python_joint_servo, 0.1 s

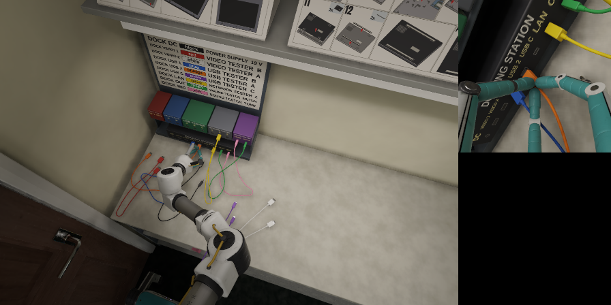R joints 74 17 -116 79 14 -54 -74, 783 6 51, 79 3 -61, -61 -2 -79, 3, tips 0 -7 199, 6 4 200, -8 5 200. Torso joints 464. Base. Camera 300 -313 1097, 44 15 -88, 34 -94 1
arm.servo_j([1.290, 0.298, -2.018, 1.386, 0.249, -0.950, -1.297])
arm.gripper.move(0.003)
arm.move_thumb(0.000, -0.007, 0.199)
arm.move_index(0.006, 0.004, 0.200)
arm.move_middle(-0.008, 0.005, 0.200)
torso.move(0.464)
base.move(0.000, 0.000, 0.000)

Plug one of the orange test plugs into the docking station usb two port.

arm.servo_j([1.290, 0.297, -2.018, 1.382, 0.251, -0.947, -1.298])
arm.gripper.move(0.000)
arm.move_thumb(0.000, -0.002, 0.199)
arm.move_index(0.002, 0.001, 0.200)
arm.move_middle(-0.010, 0.005, 0.199)
